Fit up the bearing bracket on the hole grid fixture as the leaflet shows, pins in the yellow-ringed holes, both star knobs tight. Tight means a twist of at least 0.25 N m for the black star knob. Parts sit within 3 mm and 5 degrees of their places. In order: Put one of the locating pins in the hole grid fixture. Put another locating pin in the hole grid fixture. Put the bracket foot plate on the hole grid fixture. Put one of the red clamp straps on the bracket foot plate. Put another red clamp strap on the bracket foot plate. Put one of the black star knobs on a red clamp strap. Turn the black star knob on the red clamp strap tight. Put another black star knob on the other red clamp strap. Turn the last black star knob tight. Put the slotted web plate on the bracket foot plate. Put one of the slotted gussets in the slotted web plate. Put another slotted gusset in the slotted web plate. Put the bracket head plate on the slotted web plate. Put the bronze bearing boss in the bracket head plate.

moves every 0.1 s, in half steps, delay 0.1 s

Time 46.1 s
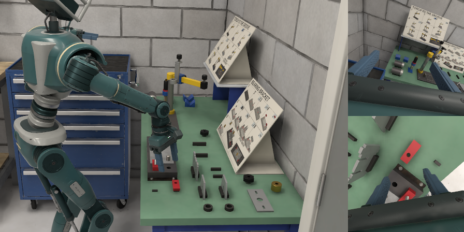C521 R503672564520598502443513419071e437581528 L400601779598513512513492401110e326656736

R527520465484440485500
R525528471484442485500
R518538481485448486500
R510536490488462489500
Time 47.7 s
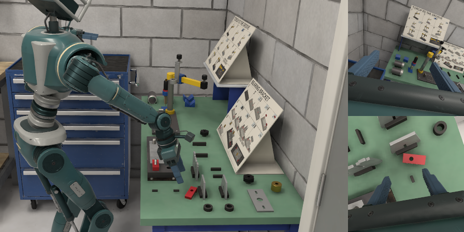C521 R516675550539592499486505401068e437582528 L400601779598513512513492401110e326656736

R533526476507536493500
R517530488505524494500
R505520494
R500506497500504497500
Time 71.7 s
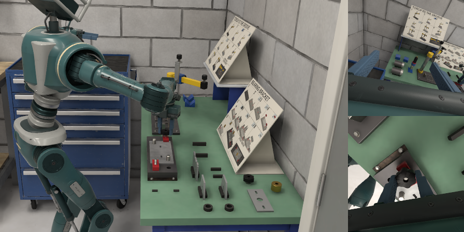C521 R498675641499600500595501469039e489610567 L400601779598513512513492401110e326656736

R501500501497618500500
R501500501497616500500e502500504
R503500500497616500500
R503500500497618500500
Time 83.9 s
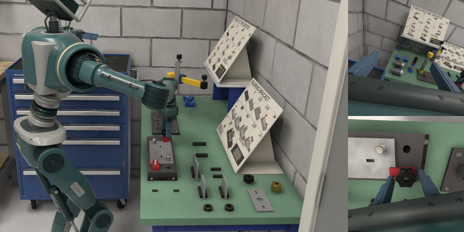C521 R498675641498600500460499592052e490608568 L400601779598513512513492401110e326656736

hold
R500500500500496500500
hold
hold
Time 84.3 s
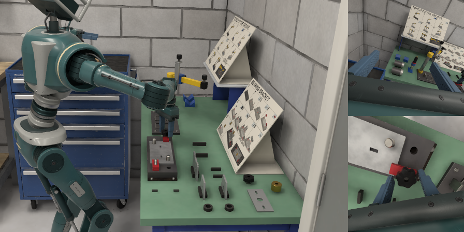C521 R498675641498600499440499580052e490608568 L400601779598513512513492401110e326656736

R500500500500502500460
R497500500500502500460
R497500500500500500460
R500500500500504500460
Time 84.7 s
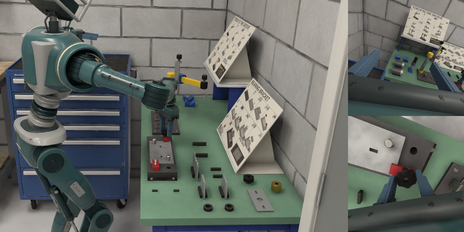C521 R498675641498600500441499581040e490608568 L400601779598513512513492401110e326656736

R500500500500528500490
R500500500499558499490
R500500500497586500490
R500500500497604500500
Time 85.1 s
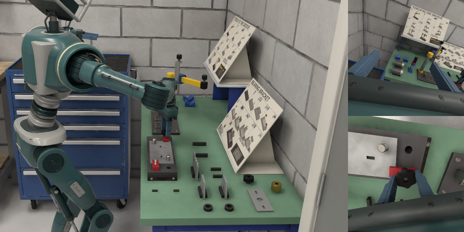C521 R498675641498600500466499594039e490609568 L400601779598513512513492401110e326656736

R500500500496612499500e501498501
R500500500494616500500
R500500500494616500500
R500500500494616500500
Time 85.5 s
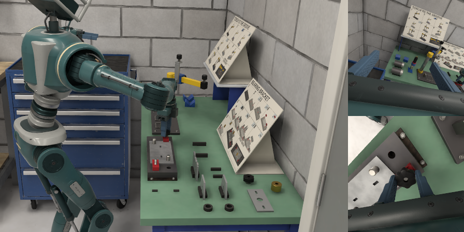C521 R498675641499600501547500588039e489609567 L400601779598513512513492401110e326656736

R500500500494616500500
R500500500494616503500
R500500500494616503500
R500500500494616503500
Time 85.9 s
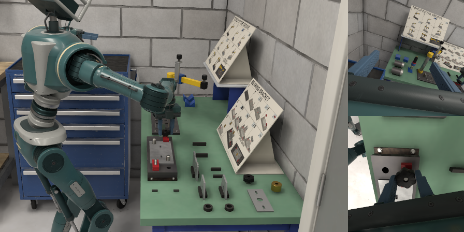C521 R498675641499600501594500533039e489610566 L400601779598513512513492401110e326656736

R500500500496614502500e503500506
R501500501497614503500
R501500501497616503500
R501500501496614502500
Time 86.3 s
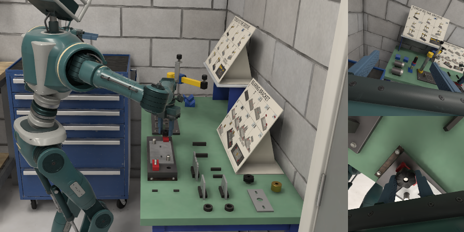C521 R498675641499600500588501452039e489611567 L400601779598513512513492401110e326656736

R501500501497598500500
R503500500497578500500
R503500500497558500500
R503500500497544500500
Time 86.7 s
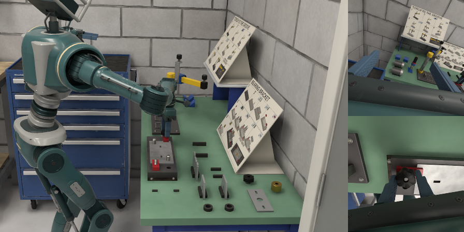C521 R498675641498600501529501404039e488612567 L400601779598513512513492401110e326656736

R503500500497534500500
R503500500497530500500
R503500500496526499500
R503500500496520499500
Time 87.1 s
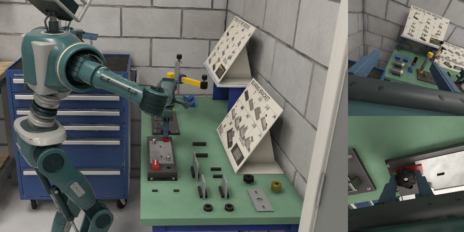C521 R498675641498600501508501400039e488613567 L400601779598513512513492401110e326656736

hold
R503500500497506500500
hold
hold
R503500500497502500521
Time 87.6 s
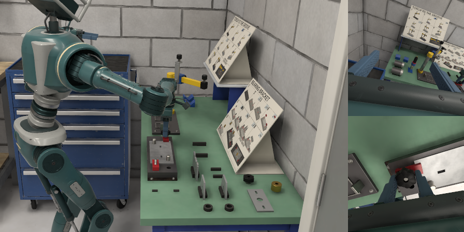C521 R498675641498600501500501400039e488613567 L400601779598513512513492401110e326656736

hold
hold
hold
hold
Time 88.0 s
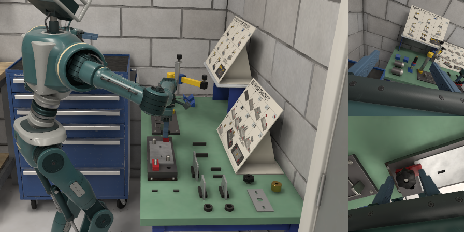C521 R498675641498600500499500400058e488613567 L400601779598513512513492401110e326656736

hold
R500490500
R500472500e503482497
R517456499500496500500
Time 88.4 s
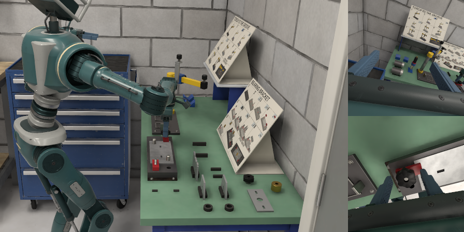C521 R498674641498600500499500400060e488613567 L400601779598513512513492401110e326656736

R544450500500488500500
R574458501500480500500
R595476501500472500500
R606494501500468500500
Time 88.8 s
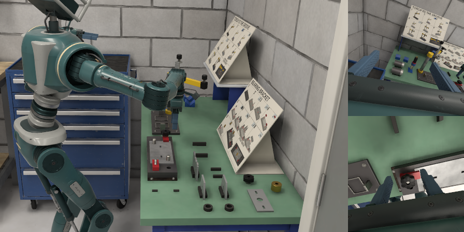C521 R509665641498600500510500400060e490609568 L400601779598513512513492401110e326656736

R610508499500468497500
R599520500500472497500
R582536500500476497500
R557544501500480497500
